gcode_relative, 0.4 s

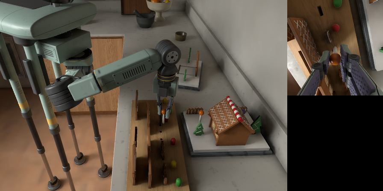R 684 -22 111, 0 0 -100, 97 25 0, 20. Base. Camera 977 -648 682, -43 69 -59, 85 53 0

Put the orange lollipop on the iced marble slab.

G91 G1 X-3.0 Y88.8 Z12.9 A0.2 B-0.1 C11.1 S16.7
